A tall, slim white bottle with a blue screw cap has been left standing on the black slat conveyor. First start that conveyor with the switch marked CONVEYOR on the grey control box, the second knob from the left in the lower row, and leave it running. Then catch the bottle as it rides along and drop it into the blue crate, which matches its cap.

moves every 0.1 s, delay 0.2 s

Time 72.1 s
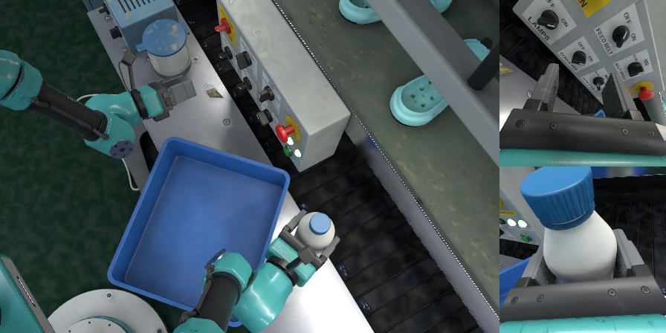C570 R533722301564521574575500434071 L464727386587512547541430442059

hold
hold
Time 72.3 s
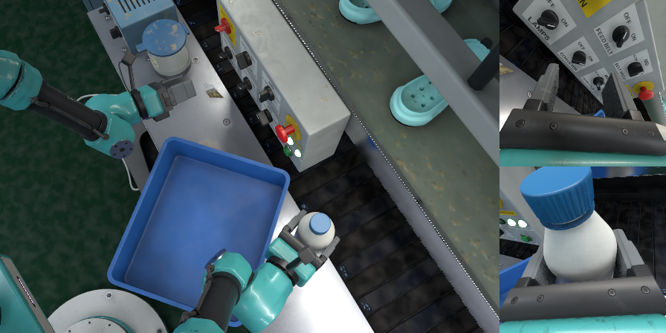C570 R533722301564521574575500434071 L464727386587512547541430442059

hold
hold
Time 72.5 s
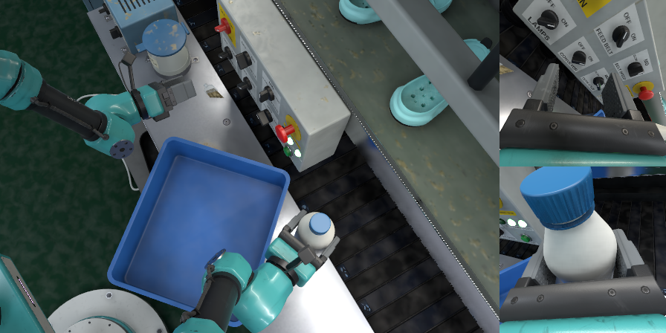C570 R533722301564521574575500434071 L464727386587512547541430442059

hold
hold
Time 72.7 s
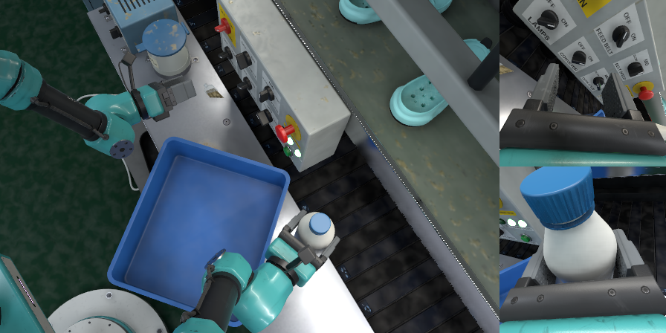C570 R533722301564521574575500434071 L464727386587512547541430442059

hold
hold
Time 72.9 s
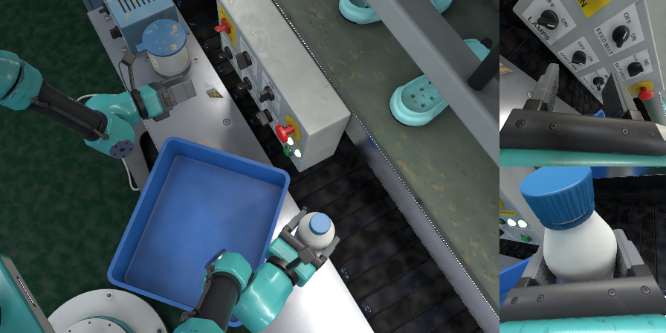C570 R533722301564521574575500434071 L464727386587512547541430442059

hold
hold
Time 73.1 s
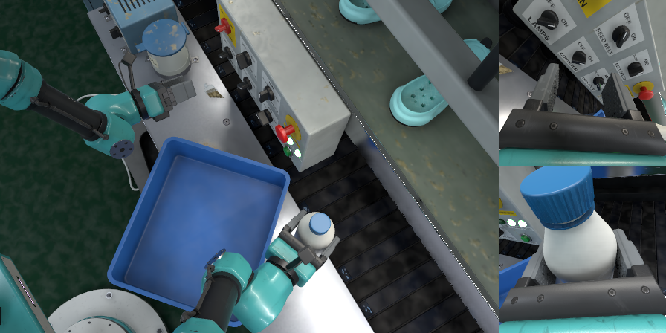C570 R533722301564521574575500434071 L464727386587512547541430442059

hold
hold
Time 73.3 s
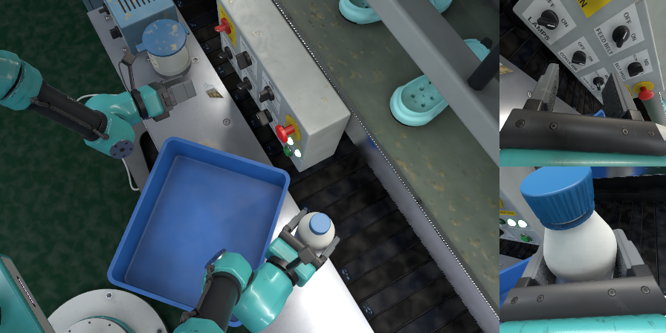C570 R533722301564521574575500434071 L464727386587512547541430442059

hold
hold
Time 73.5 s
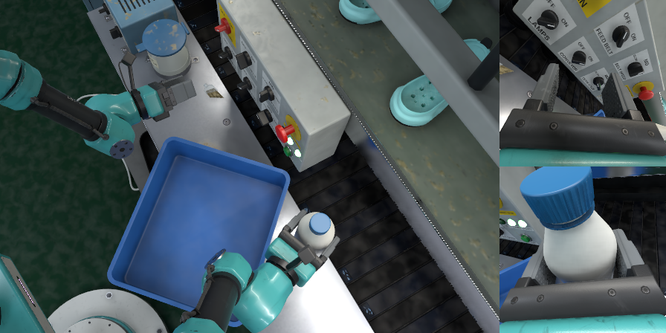C570 R533722301564521574575500434071 L464727386587512547541430442059

hold
hold
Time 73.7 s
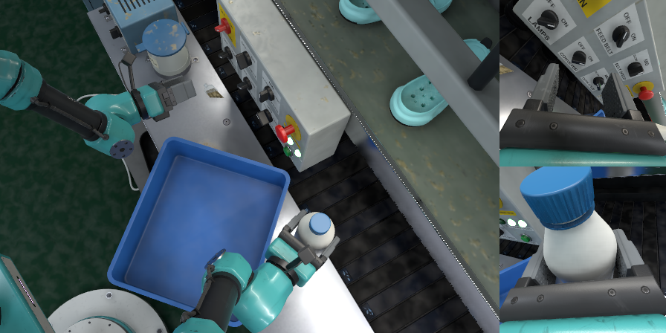C570 R533722301564521574575500434071 L464727386587512547541430442059

hold
hold
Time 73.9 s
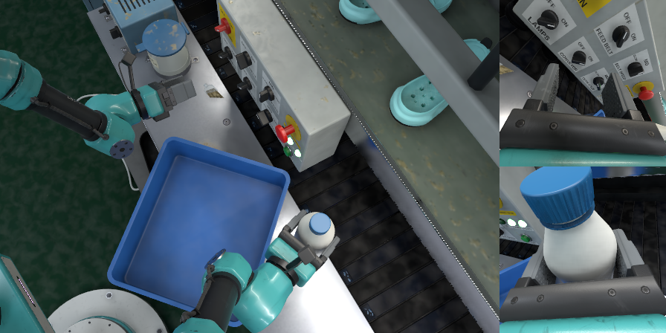C570 R533722301564521574575500434071 L464727386587512547541430442059

hold
hold
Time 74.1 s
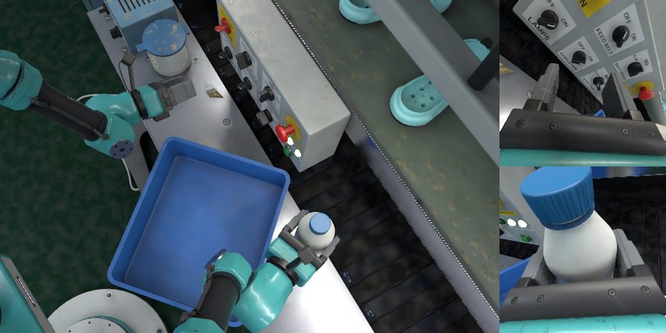C570 R533722301564521574575500434071 L464727386587512547541430442059

hold
hold
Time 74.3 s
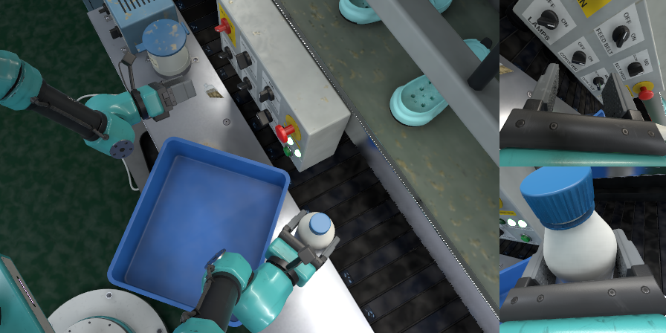C570 R533722301564521574575500434071 L464727386587512547541430442059

hold
hold
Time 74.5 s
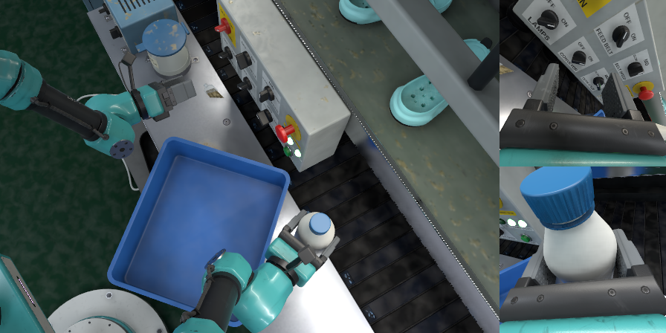C570 R533722301564521574575500434071 L464727386587512547541430442059

hold
hold
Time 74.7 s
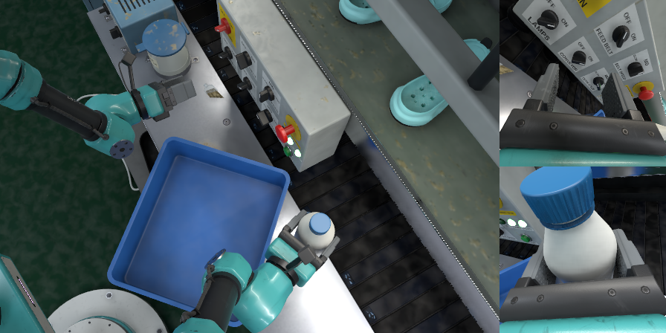C570 R533722301564521574575500434071 L464727386587512547541430442059

R496498502
R491496504500499500500
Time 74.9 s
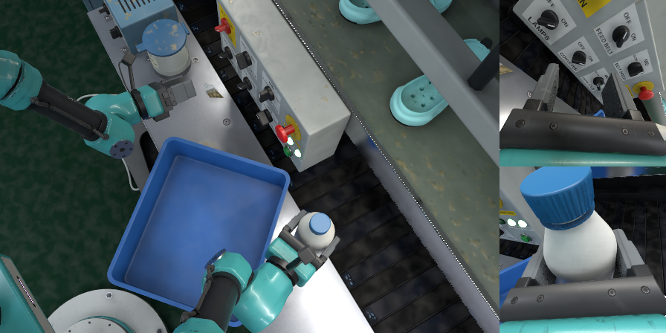C570 R533722301564521574575500434071 L464727386587512547541430442059

R483493508500497500500
R476491511500495500500
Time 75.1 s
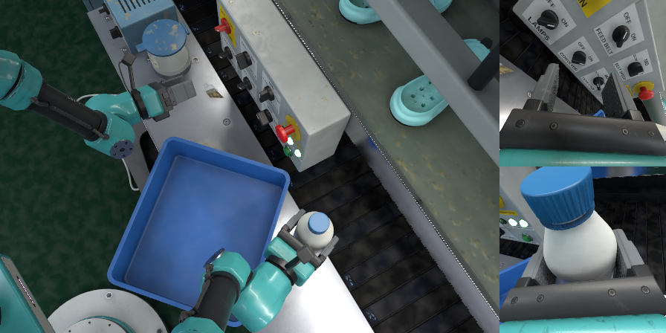C570 R532722302564521574576500435071 L464727386587512547541430442059

R467491515500493499500
R459492519500492499500
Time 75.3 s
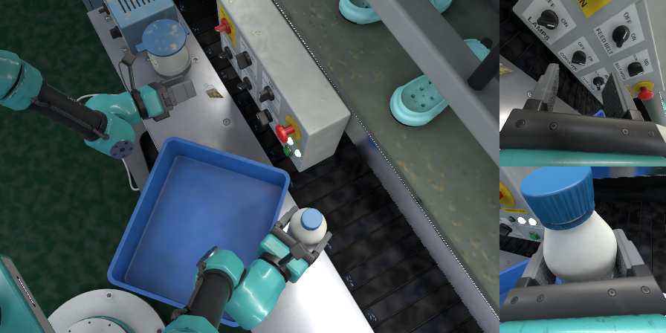C570 R528721304562521576577500437071 L464727386587512547541430442059

R456497522500492500500
R456504522500492500500
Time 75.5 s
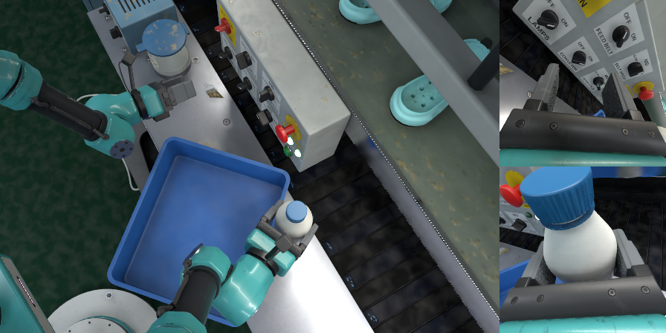C570 R520719307558521579581500441071 L464727386587512548541430442059

R458513522500492500500
R462519520500493500500
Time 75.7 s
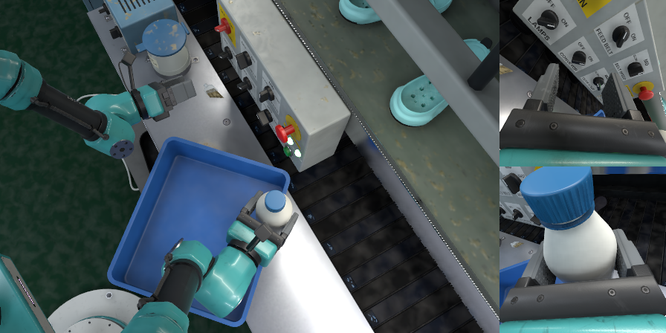C570 R508719314552521583585500447071 L464727386587512548541430442059

R466528518500495500500
R471534516500496500500
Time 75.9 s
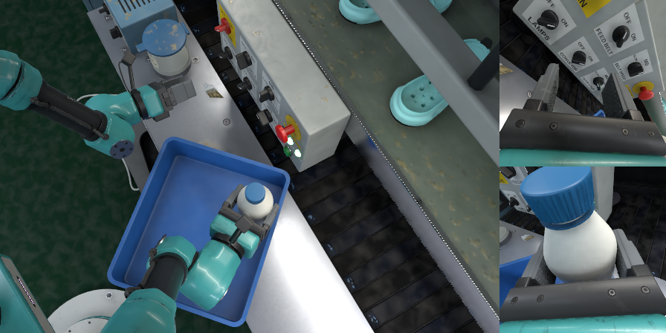C570 R501722317548521585587500451071 L464727386587512548541430442059

R477538513
R484536509
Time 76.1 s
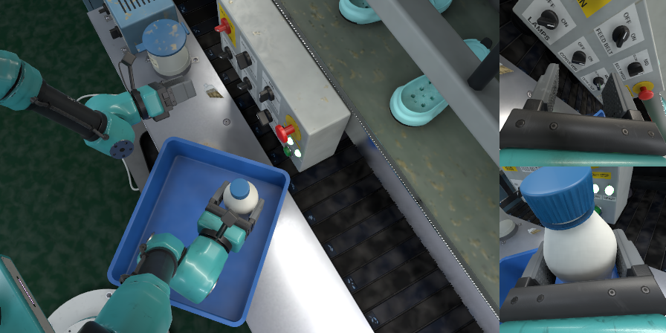C570 R493731322545521587589500454071 L464727386587512548541430442059

R489532506
R494526503
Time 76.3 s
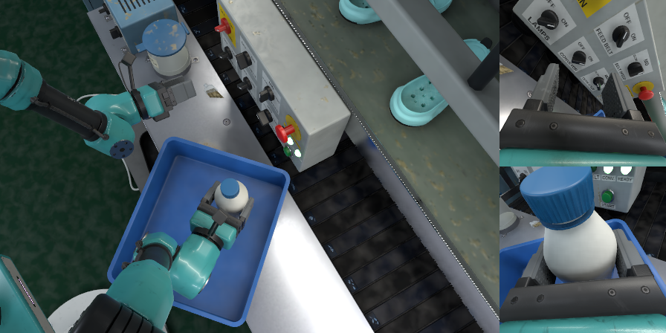C570 R490737324544521587589500455071 L464727386587512548541430442059

R498521501
R500516500500501500500
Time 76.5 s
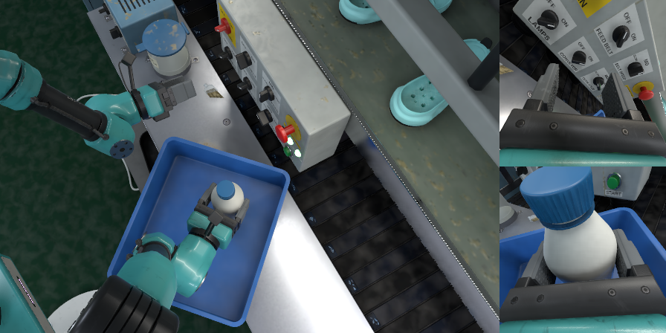C570 R488744325544521587589500455071 L464727386587512548541430442059

R500510500
R500506500500501500500
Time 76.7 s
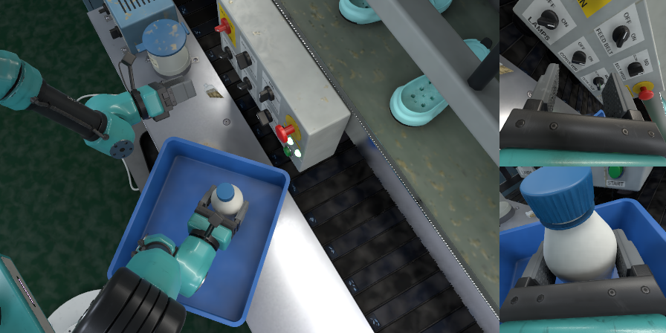C570 R488748325544521587589500455071 L464727386587512548541430442059

hold
R500501500
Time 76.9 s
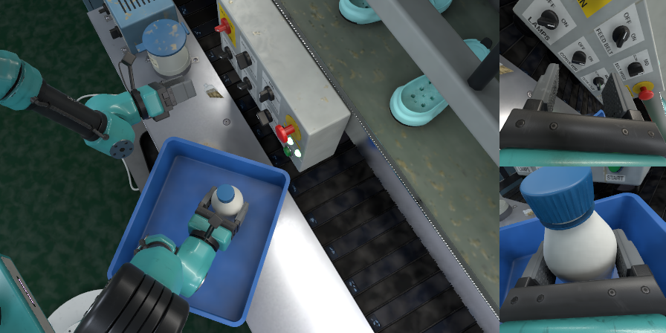C570 R487750325545521587589500454071 L464727386587512548541430442059

hold
hold
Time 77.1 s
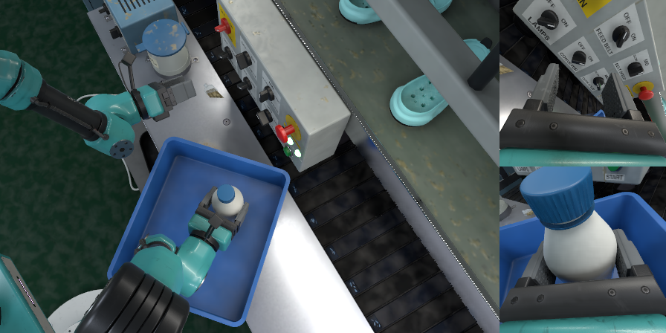C570 R488750325545521587589500454071 L464727386587512548541430442059

hold
hold
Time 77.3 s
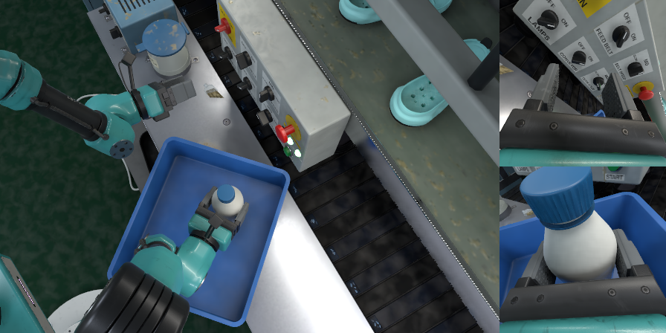C570 R488750325545521587589500454071 L464727386587512547541430442059

hold
R500502500500500500523
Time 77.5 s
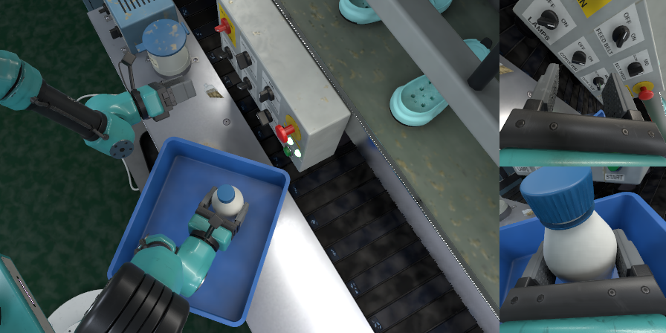C570 R488750325545521587589500454071 L464727386587512547541430442059

hold
hold
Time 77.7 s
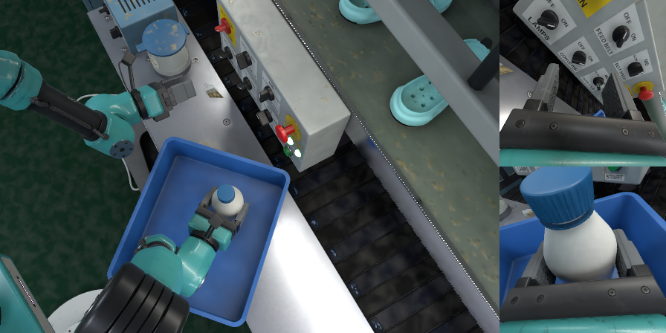C570 R488751325545521587589500454076 L464727386587512547541430442059

hold
hold
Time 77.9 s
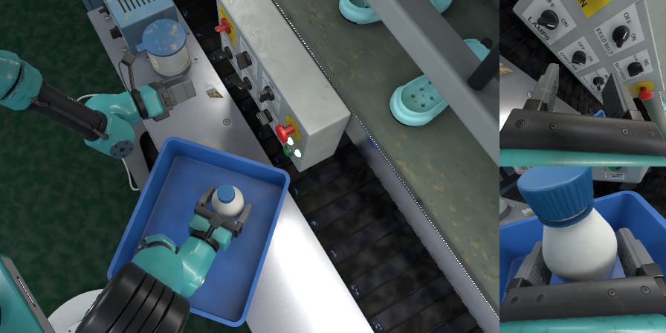C570 R488751325545521587589500454089 L464727386587512547541430442059

hold
R499498498
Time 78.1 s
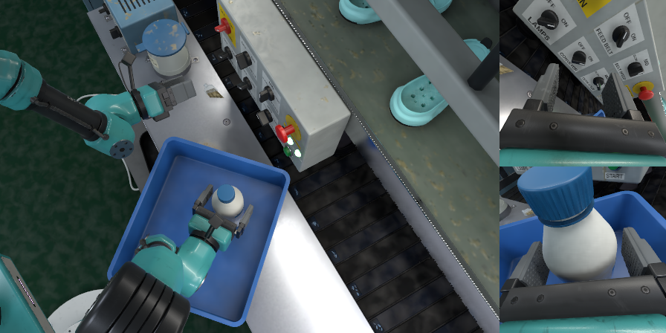C570 R488751325545521587589500454094 L464727386587512547541430442059

R497496494
R494491488
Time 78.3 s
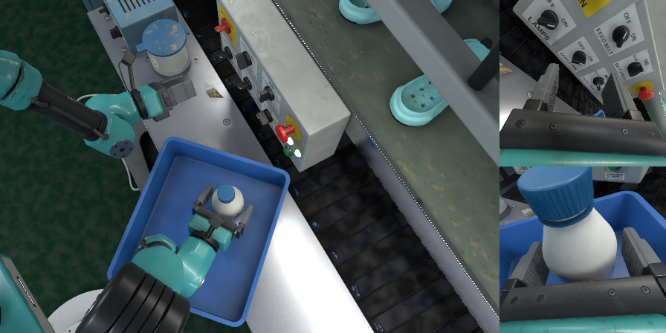C570 R488751325545521587589500454094 L464727386587512547541430442059

R491485482
R487479476
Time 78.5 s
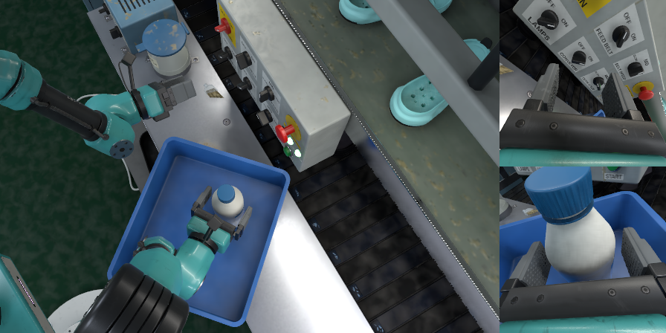C570 R486749322545521587589500454094 L464727386587512547541430442059

R485475472
R485473471
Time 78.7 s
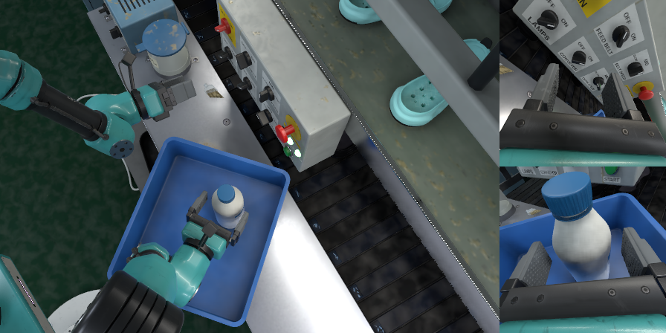C570 R483744317545521587589500454094 L464727386587512547541430442059

R487473474
R489475478
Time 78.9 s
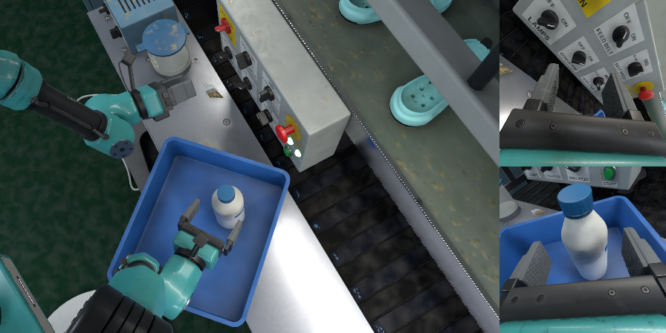C570 R481740312545521587589500454094 L464727386587512547541430442059

R491480483
R494486488
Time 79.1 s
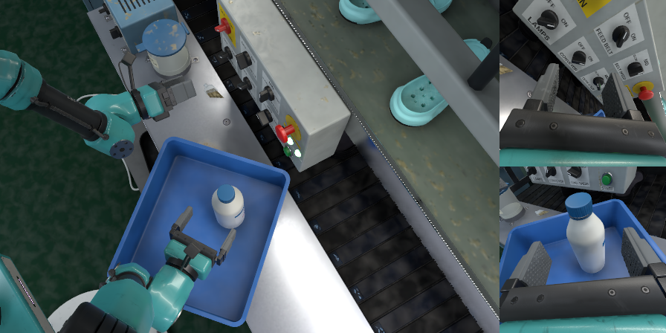C570 R478734306545521587589500454094 L464727386587512547541430442059

R497491492
R499495496
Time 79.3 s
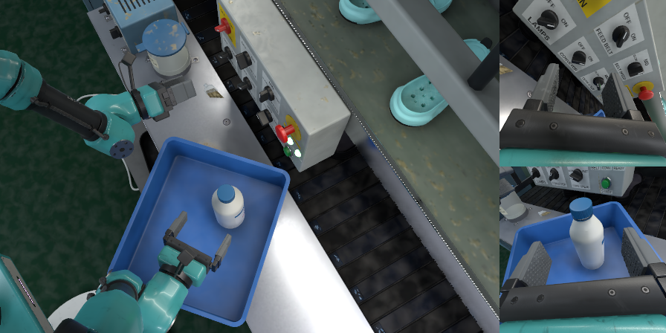C570 R476730303545521587589500454094 L464727386587512547541430442059

R499498499
hold
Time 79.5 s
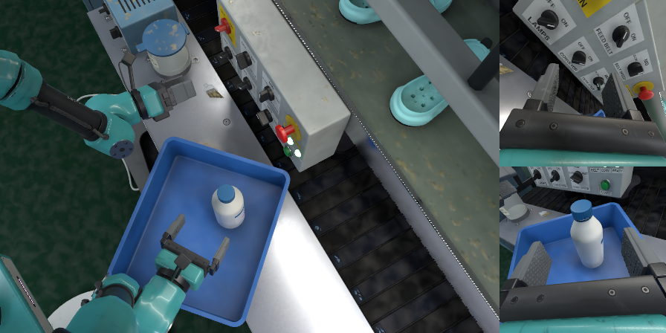C570 R476729302545521587589500454094 L464727386587512547541430442059

R500500500
hold
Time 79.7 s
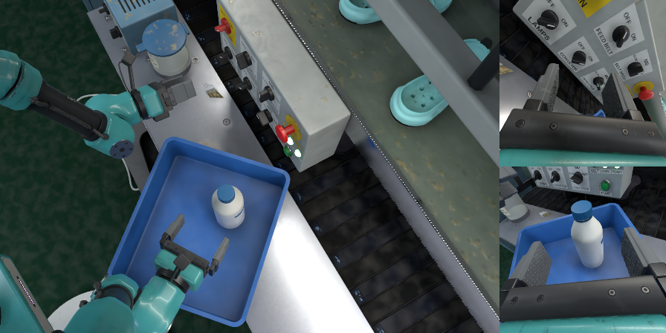C570 R475728302545521587589500454094 L464727386587512547541430442059

hold
hold
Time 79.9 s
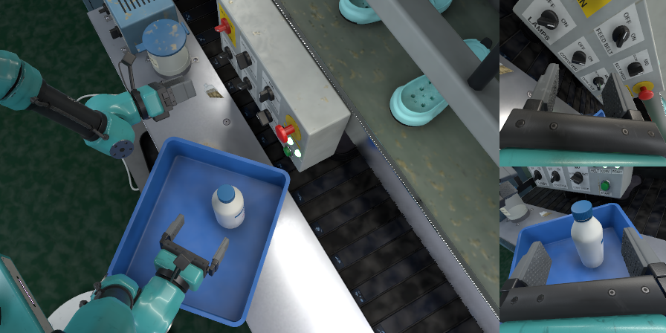C570 R475728301545521587589500454094 L464727386587512547541430442059

hold
hold
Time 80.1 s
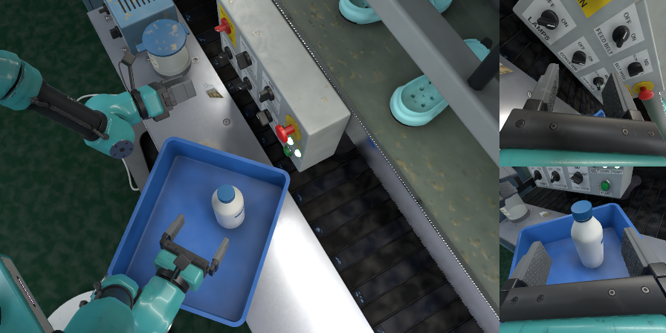C570 R475728301545521587589500454094 L464727386587512547541430442059

hold
hold
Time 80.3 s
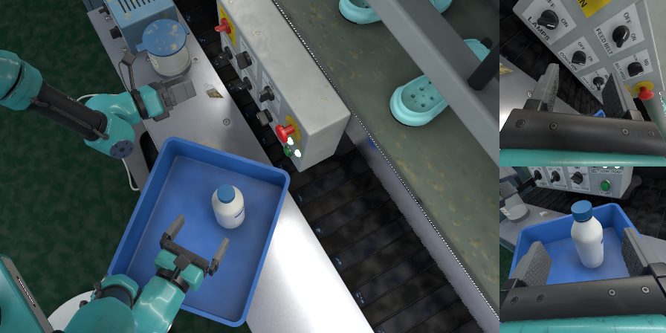C570 R475728301545521587589500454094 L464727386587512547541430442059

hold
hold
